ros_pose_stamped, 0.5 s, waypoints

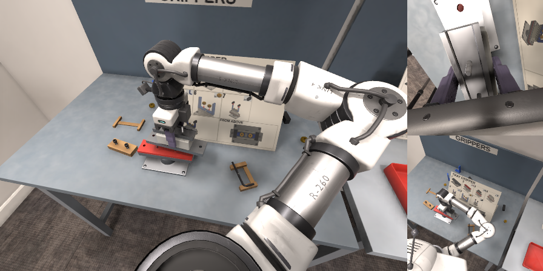R 616 49 131, 0 0 -100, 93 -36 0, 50. Base. Camera 250 -5 527, 67 -5 -74, -7 -100 0
pose: {position: {x: 0.6164, y: 0.0489, z: 0.1305}, orientation: {x: -0.824, y: -0.566, z: 0.002, w: 0.001}}
gripper: {position: 0.0499}
base: {forward: 0.0000, left: 0.0000, turn_left: 0.000}

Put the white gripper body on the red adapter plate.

pose: {position: {x: 0.6287, y: 0.0882, z: 0.1164}, orientation: {x: -0.793, y: -0.609, z: 0.000, w: -0.003}}
gripper: {position: 0.0399}
base: {forward: -0.0002, left: -0.0003, turn_left: 0.000}
